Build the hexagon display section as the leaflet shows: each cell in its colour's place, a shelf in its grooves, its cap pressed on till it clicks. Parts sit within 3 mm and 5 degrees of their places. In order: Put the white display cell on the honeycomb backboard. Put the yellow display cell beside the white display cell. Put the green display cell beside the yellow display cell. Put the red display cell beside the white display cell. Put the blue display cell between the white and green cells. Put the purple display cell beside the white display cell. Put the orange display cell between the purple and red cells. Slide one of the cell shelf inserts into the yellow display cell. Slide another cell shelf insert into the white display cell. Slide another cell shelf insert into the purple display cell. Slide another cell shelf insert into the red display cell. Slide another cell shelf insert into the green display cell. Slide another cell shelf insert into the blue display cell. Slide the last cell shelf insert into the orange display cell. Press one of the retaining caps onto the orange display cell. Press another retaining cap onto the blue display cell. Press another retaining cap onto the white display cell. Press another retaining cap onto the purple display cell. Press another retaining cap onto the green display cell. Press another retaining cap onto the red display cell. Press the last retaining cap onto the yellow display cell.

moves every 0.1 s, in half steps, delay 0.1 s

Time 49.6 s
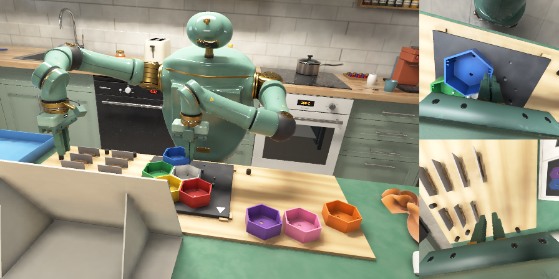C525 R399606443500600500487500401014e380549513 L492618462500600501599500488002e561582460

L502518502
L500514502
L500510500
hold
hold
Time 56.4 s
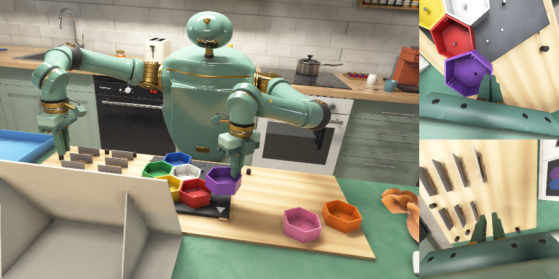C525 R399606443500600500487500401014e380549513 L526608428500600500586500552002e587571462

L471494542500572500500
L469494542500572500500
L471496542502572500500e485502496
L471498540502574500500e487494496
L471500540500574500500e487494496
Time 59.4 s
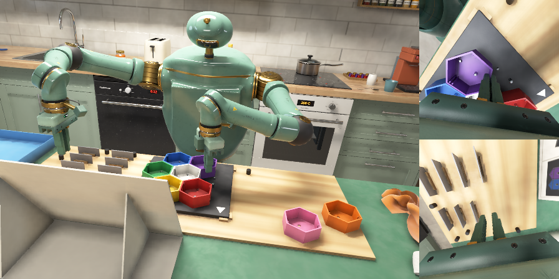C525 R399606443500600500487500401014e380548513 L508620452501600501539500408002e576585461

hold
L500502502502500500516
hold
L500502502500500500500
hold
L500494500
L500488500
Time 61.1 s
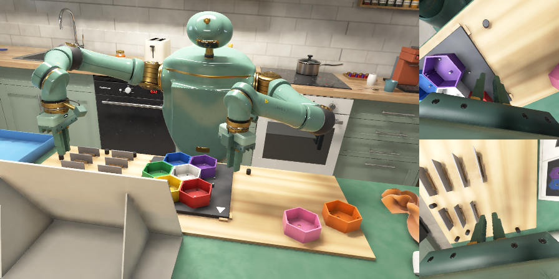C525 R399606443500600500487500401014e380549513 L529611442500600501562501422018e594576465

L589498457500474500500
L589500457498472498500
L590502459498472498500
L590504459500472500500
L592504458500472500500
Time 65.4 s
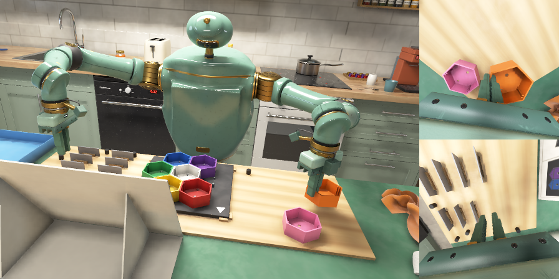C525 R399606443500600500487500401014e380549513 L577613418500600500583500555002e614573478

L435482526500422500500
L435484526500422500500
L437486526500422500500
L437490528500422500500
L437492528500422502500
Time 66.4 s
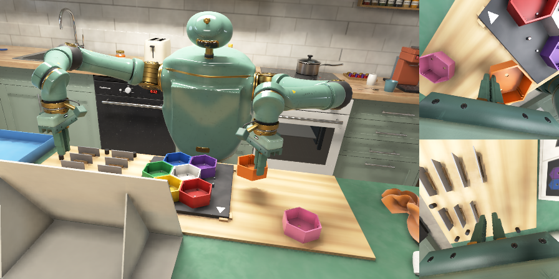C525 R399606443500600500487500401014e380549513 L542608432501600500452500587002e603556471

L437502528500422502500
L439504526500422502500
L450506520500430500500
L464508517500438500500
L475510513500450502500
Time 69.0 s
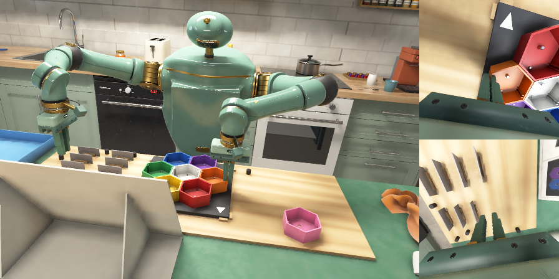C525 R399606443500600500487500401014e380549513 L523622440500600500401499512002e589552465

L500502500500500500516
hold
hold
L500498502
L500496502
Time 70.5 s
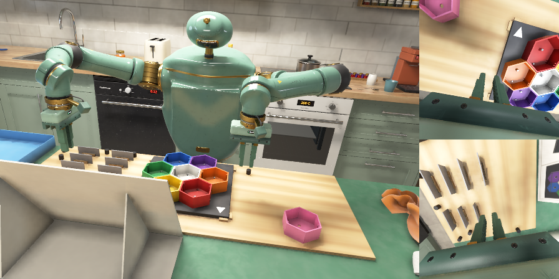C525 R402603444500600500487500401014e380547513 L538605439499600500401499512018e599545472

R572508527 L606484491
R578520529 L606490491
R574536527 L603498489
R565548524 L599502490
R546550516 L584506492
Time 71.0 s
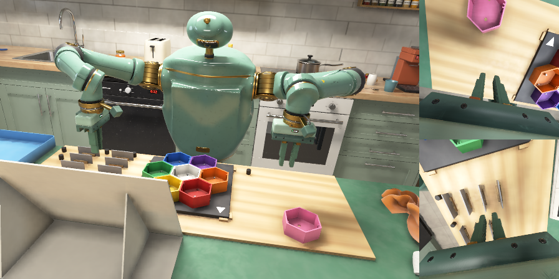C525 R422608451500600500487499401014e381548511 L566602436499600500401499512018e617549484

R528546511 L564510494
R513538506 L546516496
R504530503 L530518498
R502516502 L514510500
L504502501500500498500
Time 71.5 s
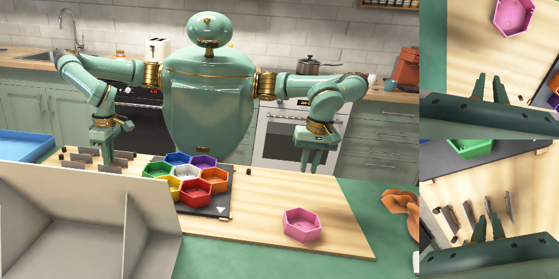C525 R428619453500600500487500401014e382553508 L579606434499600500401499512018e624554490

hold
hold
R500510500
R500520500
R500522500
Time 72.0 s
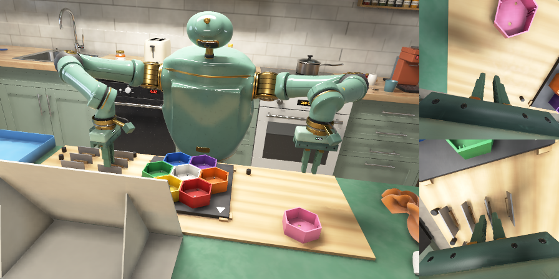C525 R428621453500600500487500401014e382554508 L580606434500600500401500512018e624554490

R500520502
hold
hold
R500498500
hold
R500500500500498500486
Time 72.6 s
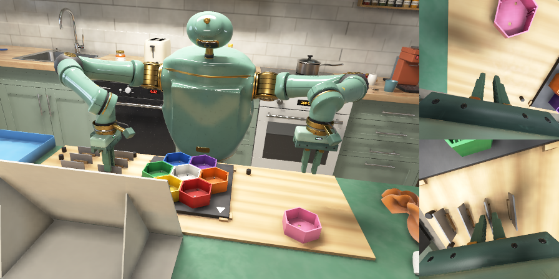C525 R428624453500600500487500401014e382556507 L579606434500600500401500512018e624554490

hold
hold
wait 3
R500494502
R500486502
R500478502
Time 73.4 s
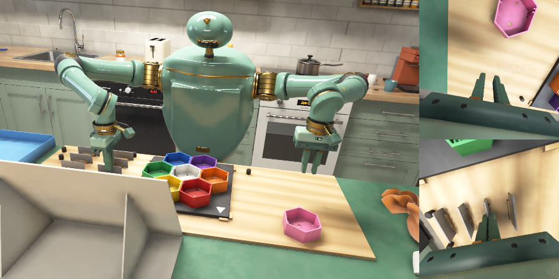C525 R428624453500600500488500401002e382556507 L579606434500600500401500512018e624554490

R502474500
R511462495
R529452488
R554452479
R575458469
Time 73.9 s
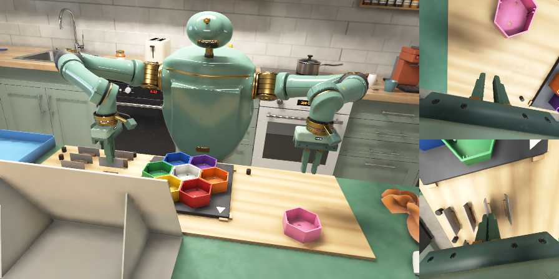C525 R431615451500600500488500401002e384552506 L579606434500600500401500512018e624554490

R584470463
R588478461
R590486461
R592490460
R590496461
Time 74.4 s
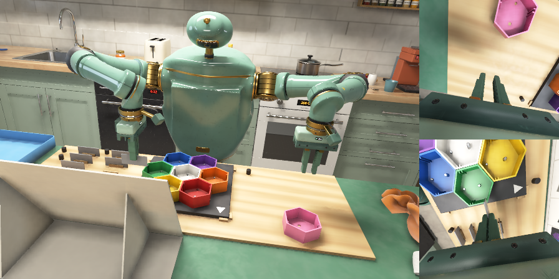C525 R453607441500600500488500401002e402547491 L579606434500600500401500512018e624554490

R584502463
R569508471
R554510477
R536514483
R523518489
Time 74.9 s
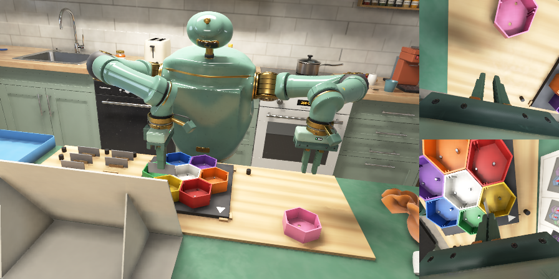C525 R474608432500600500488500401002e421548481 L580606434500600500401500512018e624554490

R511512495
hold
hold
hold
hold
R500502502500502500500
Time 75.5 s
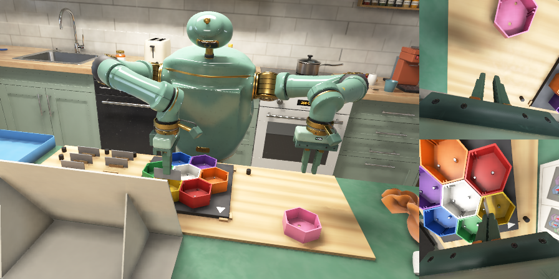C525 R477611430500600499488500401002e424550480 L579606434500600500401500512018e624554490

R498506502500502502500
R498508500
R500508500
R500508502
R500508502
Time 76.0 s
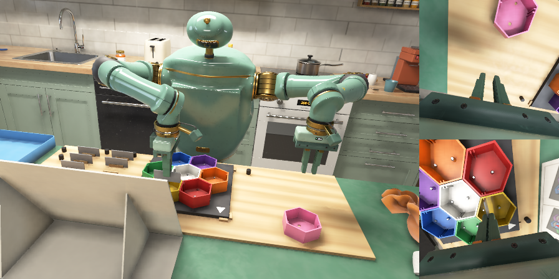C525 R477613430499600500487500401002e425551479 L580606434500600500401500512018e624554490

hold
hold
hold
R498510500
R498520500
R500524502
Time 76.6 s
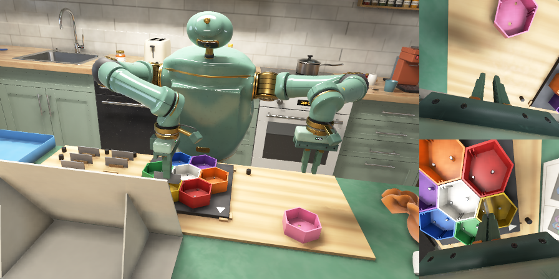C525 R477615430499600500487500401002e424552479 L580606434500600500401500512018e624554490

R500522502
R500516502
R500512500
R500506500
R500502502
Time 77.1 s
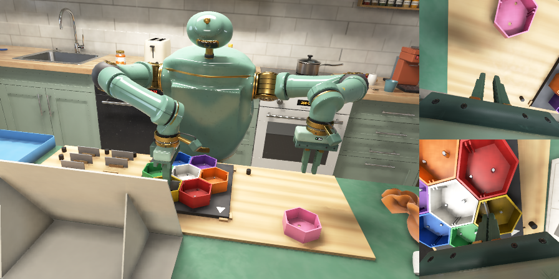C525 R477620430499600500487500401002e424555478 L579606434500600500401500512018e624554490

hold
hold
R500500502500500500514
R500500502500500500512
hold
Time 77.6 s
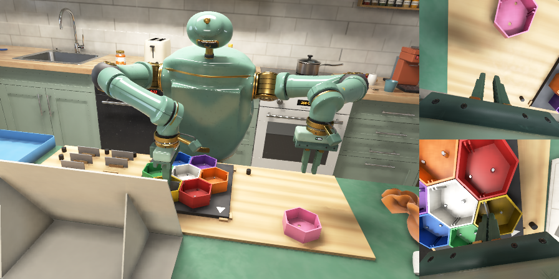C525 R477620430500600499487499401014e424556478 L579606434500600500401500512018e624554490

hold
R500494500
R500488500
R500480502
R500474502
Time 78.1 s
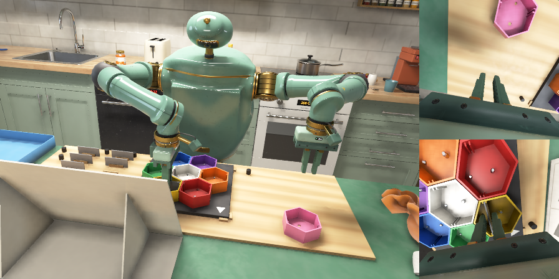C525 R477619430500600499487499401014e424555478 L579606434500600500401500512018e624554490

R488472503
R468470506
R445474511
R425480515
R413488517
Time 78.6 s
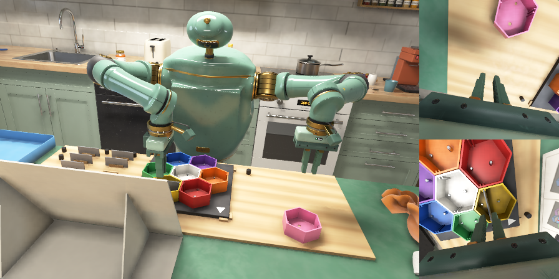C525 R470612431500600499487499401014e418551481 L580606434500600500401500512018e624554490

R409496517
R407500518
R407504518
R411508517
R415514517
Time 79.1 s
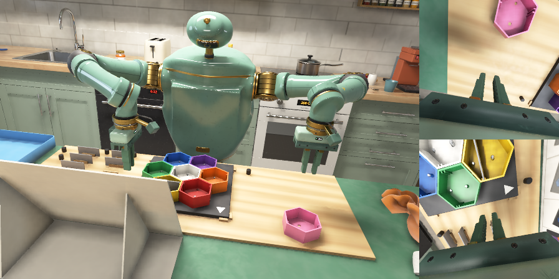C525 R446612436500600499487499401014e400550491 L579606434500600500401500512018e624554490

R425518515
R441520511
R461522509
R476524505
R488518501
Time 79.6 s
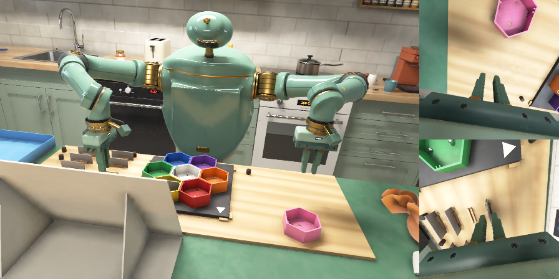C525 R428617439500600500487500401014e389553500 L579606434500600500401500512018e624554490

R496508502
hold
hold
R500498500
R500504500500498500500
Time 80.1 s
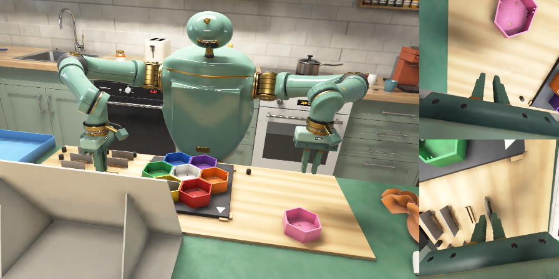C525 R426619440500600500487500401014e388554500 L579606434500600500401500512018e624554490

R500514500
R500522500
R500520500
R500514502
R500506502
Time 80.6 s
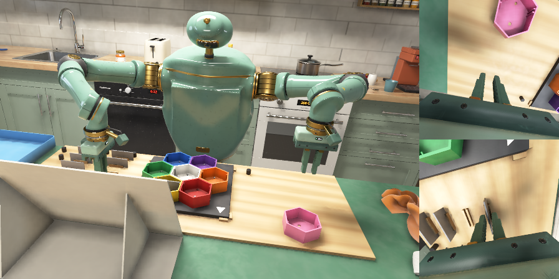C525 R426624439500600500488500401014e388556500 L579606434500600500401500512018e624554490

hold
hold
R500498500500500500486
hold
hold
hold
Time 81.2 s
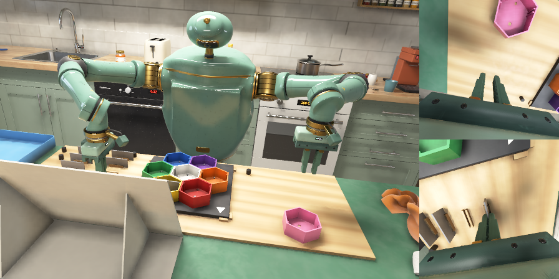C525 R426624439500600500488500401002e388556499 L579606434500600500401500512018e624554490

hold
hold
R500492502
R500486502
R500480502
R502476502
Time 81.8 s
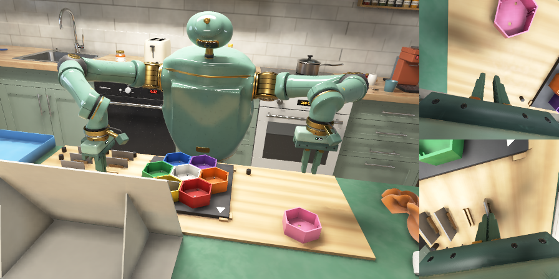C525 R426622440500600500488500401002e388556500 L579606434500600500401500512018e624554490

R512464502
R529452504
R558450509
R580456512
R593468515
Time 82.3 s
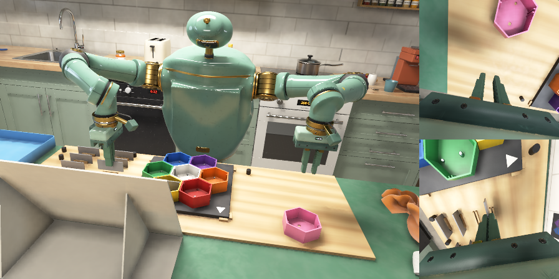C525 R433613440500600500488499401002e391550498 L579606434500600500401500512018e624554490

R595476514
R596484514
R598488514
R598492514
R596496514e563494468
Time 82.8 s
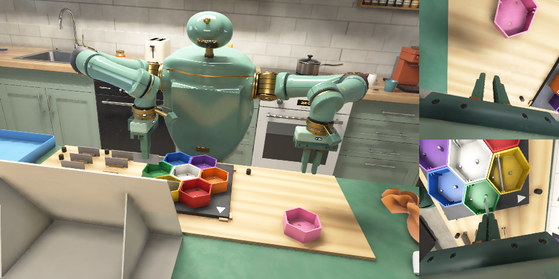C525 R462606444499600500488500401002e404546490 L579606434500600500401500512018e624554490

R596500514e565492472
R590504513e563500474
R576510511
R558512509
R539518507
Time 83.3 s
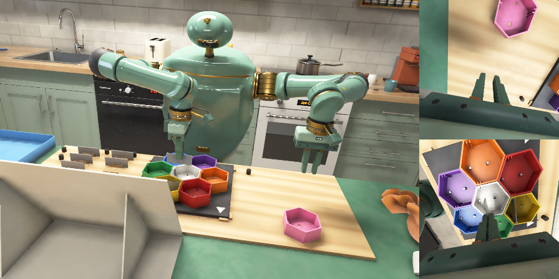C525 R485608447499600500488500401002e422546482 L580606434500600500401500512018e624554490

R525518503
R512512502
hold
hold
hold
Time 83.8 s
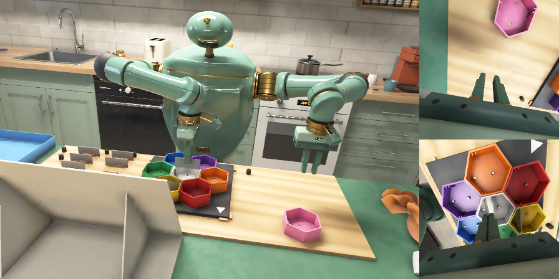C525 R490611447500600500488499401002e426548480 L579606434500600500401500512018e624554490

hold
hold
R498498502
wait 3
R498502500
R498506500
R498508502
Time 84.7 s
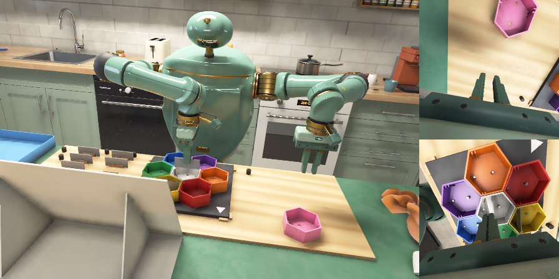C525 R490611447500600500488500401002e426548480 L580606434500600500401500512018e624554490

R500508502
R500508502
R500510500
R500506500
hold
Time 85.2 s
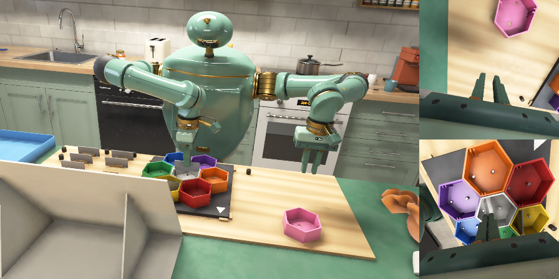C525 R490614447500600500488500401002e426550479 L579606434500600500401500512018e624554490

hold
R500508502
R500520502
R500524502
R500520500
R498516500
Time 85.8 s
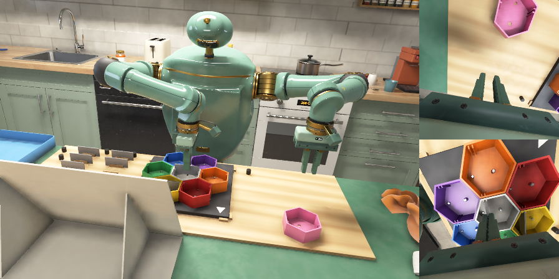C525 R490618448500600500488500401002e426552479 L579606434500600500401500512018e624554490

R498514502
hold
hold
R500500500500500500514
R500500500500500500512
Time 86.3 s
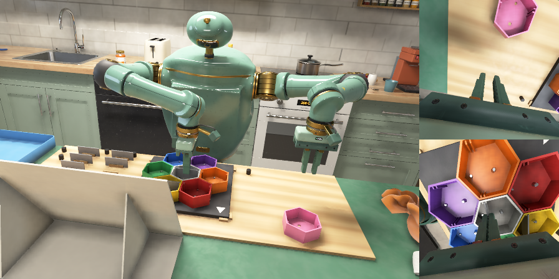C525 R490621448500600499488499401002e426554478 L579606434500600500401500512018e624554490

hold
hold
R500498502
R500492502
R500484502
R500476500
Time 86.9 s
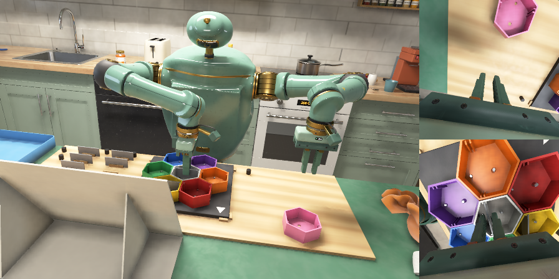C525 R490621448500600500488500401014e426553478 L579606434500600500401500512018e624554490

R494472503
R475470509
R450470516
R420476524
R401484529
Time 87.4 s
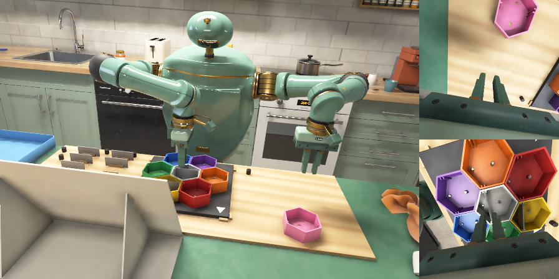C525 R484613449500600499488499401014e420549481 L580606434500600500401500512018e624554490

R393492531
R393498531
R393504531
R393508531
R395512531
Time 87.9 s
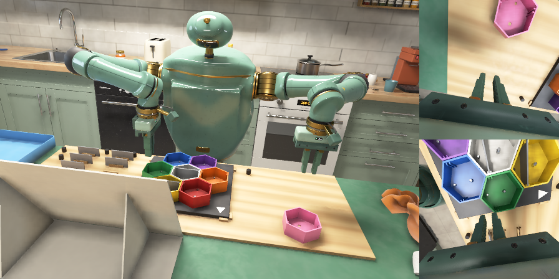C525 R456611457500600499488499401014e395548496 L579606434500600500401500512018e624554490

R401516530
R418518524
R438520518
R459524513
R475526509500500500500
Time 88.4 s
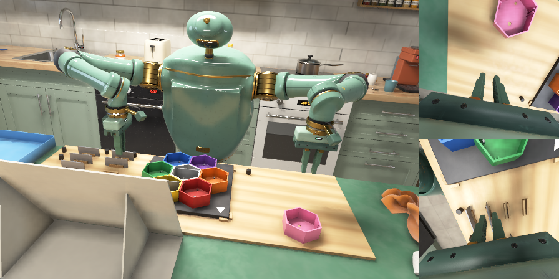C525 R434615464501600499488499401014e379552512 L579606434500600500401500512018e624554490

R486516504
hold
hold
hold
hold
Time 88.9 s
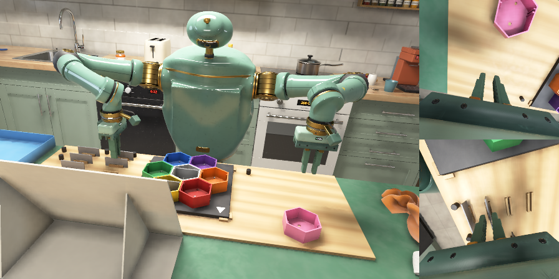C525 R429619465500600500488500401014e377554515 L579606434500600500401500512018e624554490

R500510502
R500520500
R500522500
R500518500
hold
R500502502
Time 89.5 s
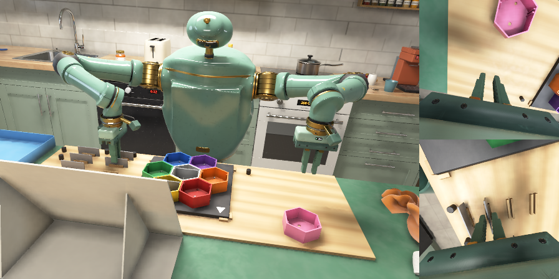C525 R429624465500600500488500401014e377556514 L579606434500600500401500512018e624554490

hold
hold
R500498500500500500486
hold
hold
hold
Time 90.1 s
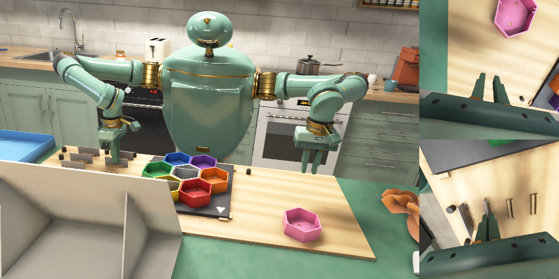C525 R429624465500600500488500401002e377556514 L579606434500600500401500512018e624554490

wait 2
R500494502
R500486502
R500480502
R504476501
R520464500
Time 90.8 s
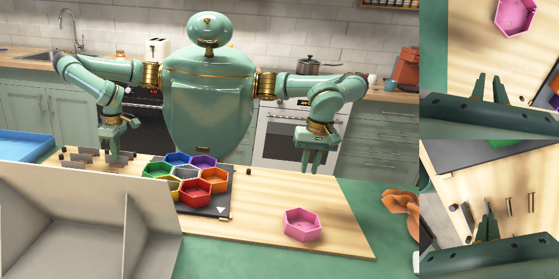C525 R429621466500600500488500401002e377555515 L579606434500600500401500512018e624554490

R540452501
R569454502
R593462501
R607472501e564472432
R609480503500500500500e570474435
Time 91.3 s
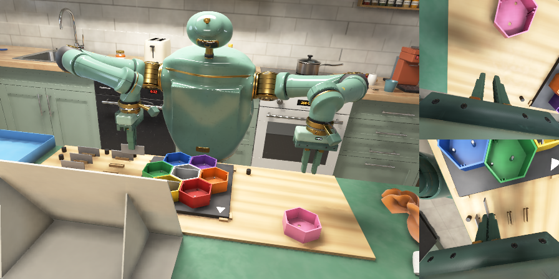C525 R446610465500600499488499401002e384549506 L579606434500600500401500512018e624554490

R611484502
R611488502
R611494500
R611496500
R609500501
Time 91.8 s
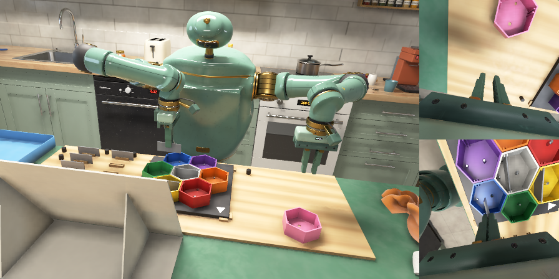C525 R477607465499600500488500401002e407544489 L579606434500600500401500512018e624554490

R603504501
R587508501
R566510500
R546514500
R530516500
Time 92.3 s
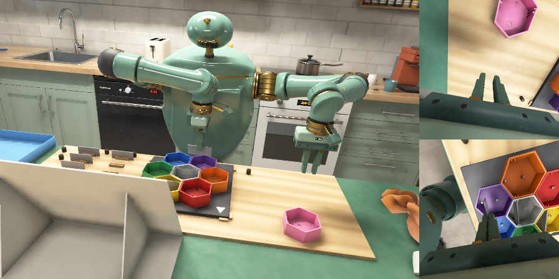C525 R500609465499600500488500401002e429545480 L580606434500600500401500512018e624554490

R516510500
hold
R500500502
hold
hold
R500502500
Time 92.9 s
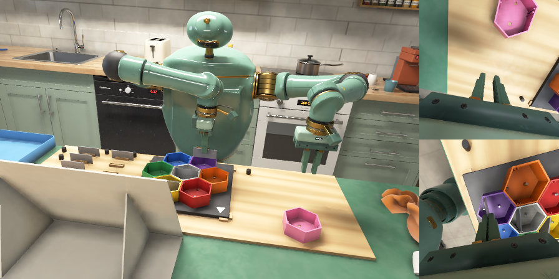C525 R503611465500600499488499401002e433547479 L579606434500600500401500512018e624554490

R498506498502502498500
R498508500
R500508500
R500508502
R500508502
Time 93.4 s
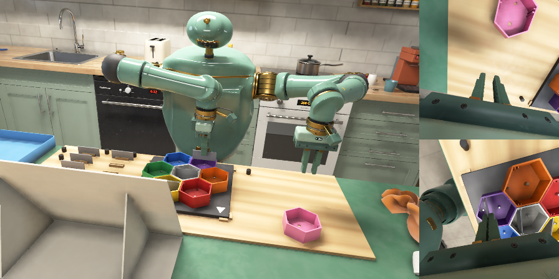C525 R503613465501600500487500401002e432548478 L579606434500600500401500512018e624554490

hold
R500502500
hold
hold
R500508502
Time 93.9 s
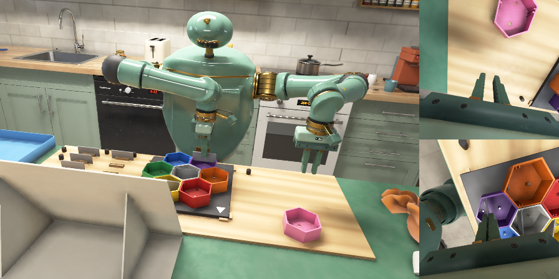C525 R503614465501600500487500401002e433549478 L580606434500600500401500512018e624554490

R500520502
R500524502
R500520500
R498516500
R498514500
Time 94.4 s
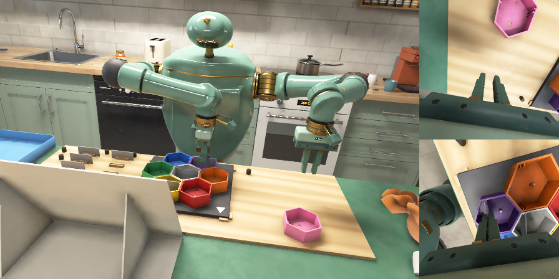C525 R503619465501600500487500401002e433552477 L579606434500600500401500512018e624554490

hold
hold
hold
R500500502498500500514
R500500502498500500512
hold
